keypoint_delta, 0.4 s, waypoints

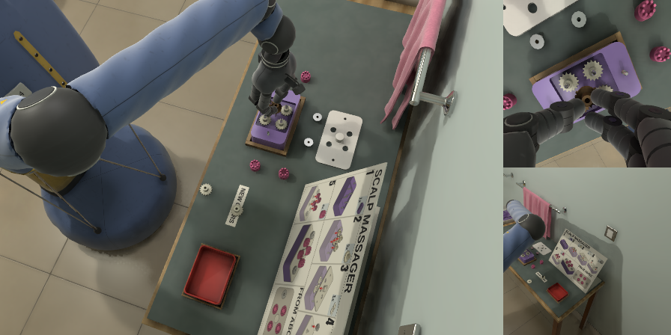R 0 998 580, -3 100 1, -76 -2 -65, 2, tips 0 -14 176, 15 14 179, -15 8 177. Camera 1114, -5 93 37, 100 5 0

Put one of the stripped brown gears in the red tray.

R444489351496499496503499502t500504499i500494498m500500500
